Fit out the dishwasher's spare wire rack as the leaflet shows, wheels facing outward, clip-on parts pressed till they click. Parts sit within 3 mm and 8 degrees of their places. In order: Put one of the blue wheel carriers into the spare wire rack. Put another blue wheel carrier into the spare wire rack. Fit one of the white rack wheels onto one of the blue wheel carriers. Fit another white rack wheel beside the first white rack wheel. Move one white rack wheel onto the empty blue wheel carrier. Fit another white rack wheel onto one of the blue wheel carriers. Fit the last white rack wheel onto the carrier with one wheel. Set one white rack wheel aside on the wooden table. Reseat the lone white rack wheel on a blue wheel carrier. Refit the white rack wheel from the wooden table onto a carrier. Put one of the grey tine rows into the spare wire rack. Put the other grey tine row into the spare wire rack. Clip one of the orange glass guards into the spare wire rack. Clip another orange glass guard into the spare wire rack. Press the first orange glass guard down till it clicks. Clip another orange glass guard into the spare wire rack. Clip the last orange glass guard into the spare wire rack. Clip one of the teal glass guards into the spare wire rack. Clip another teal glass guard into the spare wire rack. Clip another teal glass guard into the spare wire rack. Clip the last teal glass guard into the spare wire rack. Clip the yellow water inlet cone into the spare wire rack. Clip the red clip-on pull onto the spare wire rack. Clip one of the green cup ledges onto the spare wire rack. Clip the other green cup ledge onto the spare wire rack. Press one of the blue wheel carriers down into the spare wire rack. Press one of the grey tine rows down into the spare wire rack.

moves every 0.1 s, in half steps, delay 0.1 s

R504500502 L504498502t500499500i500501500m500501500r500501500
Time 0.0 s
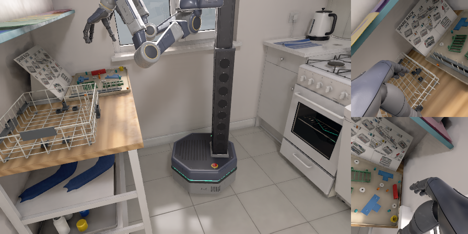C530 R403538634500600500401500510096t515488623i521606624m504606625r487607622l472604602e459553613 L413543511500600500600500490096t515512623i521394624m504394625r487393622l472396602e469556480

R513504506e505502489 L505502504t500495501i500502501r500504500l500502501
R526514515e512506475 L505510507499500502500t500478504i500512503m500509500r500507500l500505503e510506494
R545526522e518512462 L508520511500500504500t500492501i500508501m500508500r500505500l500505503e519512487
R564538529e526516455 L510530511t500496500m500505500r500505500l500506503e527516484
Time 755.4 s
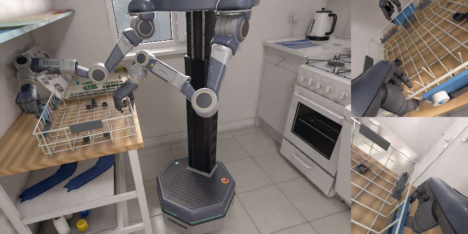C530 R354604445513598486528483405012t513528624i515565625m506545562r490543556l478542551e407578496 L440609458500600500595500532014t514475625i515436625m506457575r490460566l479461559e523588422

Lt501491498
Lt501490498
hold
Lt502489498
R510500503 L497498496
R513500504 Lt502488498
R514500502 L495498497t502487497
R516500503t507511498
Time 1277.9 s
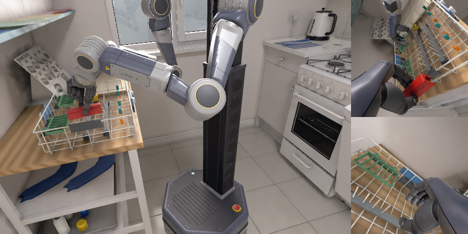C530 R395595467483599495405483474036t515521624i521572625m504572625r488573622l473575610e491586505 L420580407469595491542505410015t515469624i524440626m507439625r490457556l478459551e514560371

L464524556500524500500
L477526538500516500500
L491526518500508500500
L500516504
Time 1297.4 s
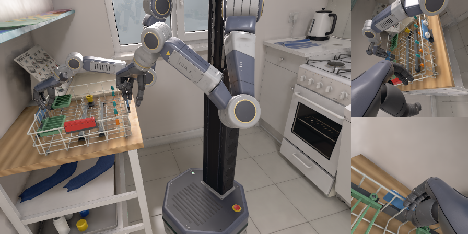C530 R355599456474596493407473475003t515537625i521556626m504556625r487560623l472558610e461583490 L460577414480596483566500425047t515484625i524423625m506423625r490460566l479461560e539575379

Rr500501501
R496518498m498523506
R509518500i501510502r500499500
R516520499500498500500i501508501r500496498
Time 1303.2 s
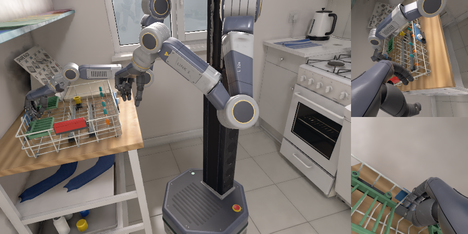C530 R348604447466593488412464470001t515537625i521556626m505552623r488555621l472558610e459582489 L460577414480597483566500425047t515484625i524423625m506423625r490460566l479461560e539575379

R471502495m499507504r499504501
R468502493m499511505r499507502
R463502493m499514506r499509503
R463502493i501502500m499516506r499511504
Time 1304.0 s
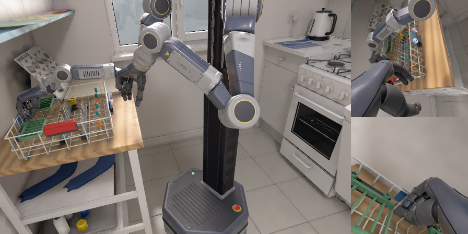C530 R340604445465593489412463471002t515538625i521556625m504554624r487557622l472558610e452579486 L460577414480596483566500425047t515484625i524423625m506423625r490460566l479461560e539575379

hold
R496498500m500511503r500504501
R487498498i499499500m500509502r500502500
R479498497m500508502r500501500
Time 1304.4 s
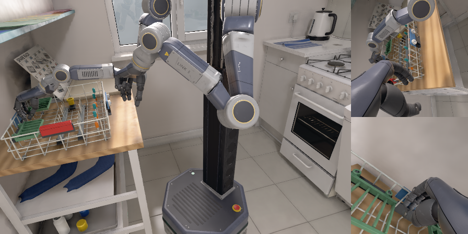C530 R339604445466593488412464471005t515538625i522556625m503559627r487561623l472558610e451579486 L460577414480596483566500425047t515484625i524423625m506423625r490460566l479461560e539575379

R473498496r500501500
R469498496m500510503
R467500495
R463502493
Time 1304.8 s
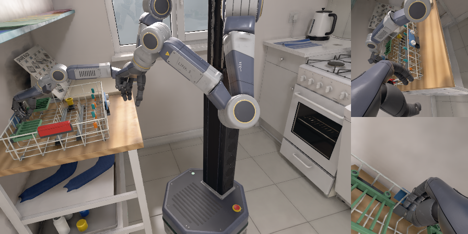C530 R336603445465593489412464471001t515538625i521555625m504553624r488556621l472558610e448577485 L460577414480596483566500425047t515484625i524423625m506423625r490460566l479461560e539575379

R466502492m499514504
R469502494m499516505
R473502496r499505502
R479504499m499517506
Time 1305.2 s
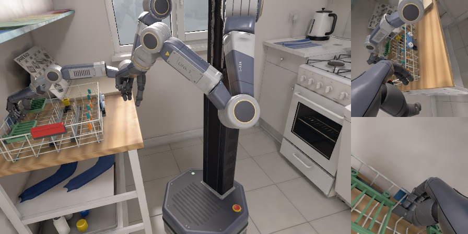C530 R331603444465593488412463471001t515537625i521555625m504552624r488556621l472558610e444574484 L460577414480596483566500425047t515484625i524423625m506423625r490460566l479461560e539575379

R485504499m498517505r500504502
Rm498518505
Rm498518505
Rr500501500
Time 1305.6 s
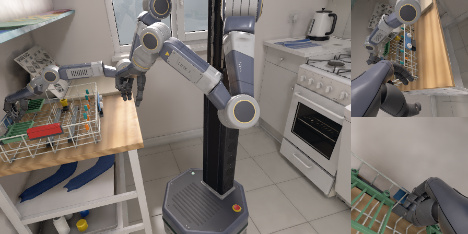C530 R329603444465593488412463471002t515537625i521555625m504554625r487559623l472558610e442573484 L460577414480596483566500425047t515484625i524423625m506423625r490460566l479461560e539575379

hold
R496502500r501500500
R505500504m499517505r501499500
R514496507
R516476512r500498499
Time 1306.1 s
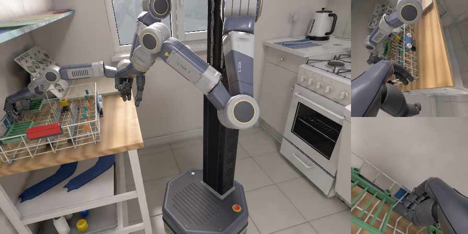C530 R330604444465593489412464470005t515538625i521555625m504561627r488559623l472558610e443574484 L459577414480597483566500425047t515484625i524423625m506423625r490460566l479461560e539575379

R514454518501500498500m499507502
R506450529503500490500m500498499
R495458538505500485500t500499499i500502500m501489496r500501500l500501500
R487468545505500485500m501488496
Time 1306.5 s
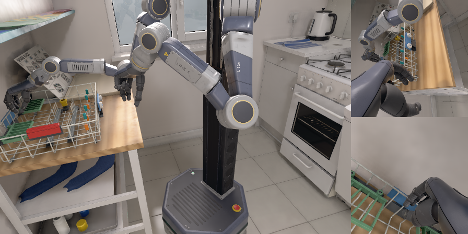C530 R332596449470595490410468470009t515538625i521555625m503568629r488557622l472558610e443575485 L459577414480597483566500425047t515484625i524423625m506423625r490460566l479461560e539575379

R483482549505502485500t500497500i500504500m501494497r500503500l500503500
R480492555504502487500
R482494556503500488500t500497500r500502500l500503500
R486494547502500492500m500501500
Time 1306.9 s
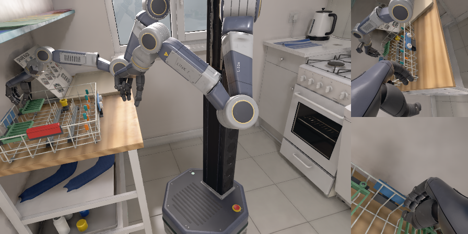C530 R328593460480598493407479470009t515535624i521559625m504559625r488560622l472561610e436570487 L459577414480597483566500425047t515484625i524423625m506423625r490460566l479461560e539575379

R492494531503500495500
R497498516
hold
hold
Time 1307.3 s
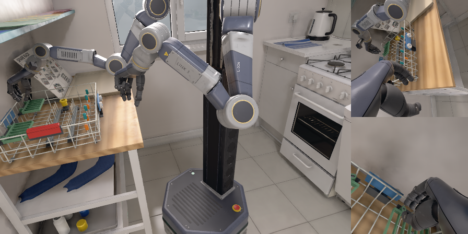C530 R326592466484599495406483469011t514534624i521560625m504560625r488560622l472563610e432567489 L459577414480597483566500425047t515484625i524423625m506423625r490460566l479461560e539575379

hold
R504496502
R505496503t501497500i500504500m500503500r500504500l500503500
R517496510
R533496520t500496500i500505500m500504500r500504500l500504500
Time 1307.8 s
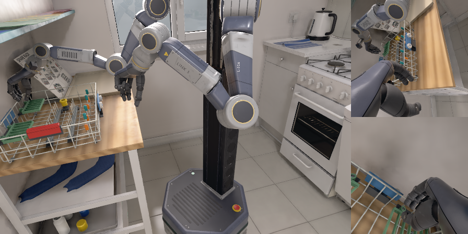C530 R326592466484598495406483469014t515532624i521562625m504562625r488562622l472564610e432567489 L459577414480597483566500425047t515484625i524423625m506423625r490460566l479461560e539575379

R550494535499500502500t500492500i500507500m500508500r500507500l501507500
R564490546t500495500i500504500m500504500r500504500l501504500
R568490553499502502500t500489500i500510500m500511500r500511500l500511500
R568492553499500502500t500496500i500504500m500504500r500504500l500504500
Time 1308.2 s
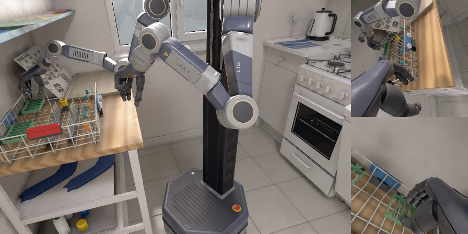C530 R338591475482598494407481470028t515525624i521568625m504568625r488569622l473570610e440574492 L459577414480597483566500425047t515484625i524423625m506423625r490460566l479461560e539575379

R569494551499500502500t500489500i500510500m500510500r500510500l500511499
R571494552499500502500t500497500i500503500m500503500r500503499l500503499
R570492554499500502500t500490500i500510500m500510500r500510499l500510500
R569488555498500504500t500497500i500503500m500503500r500503500l500502500
